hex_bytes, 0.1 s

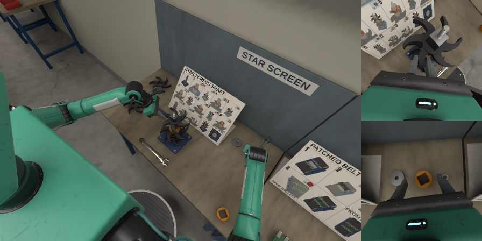R 411 893 393, 33 82 47, 82 -1 -57, 80. L -74 754 529, 59 81 -5, -6 -1 -100, 20. Base. Camera 956, 1 83 55, 100 -2 0

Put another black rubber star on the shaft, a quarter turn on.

80080080080080080045B7A47FE87E800800800FFF800800800
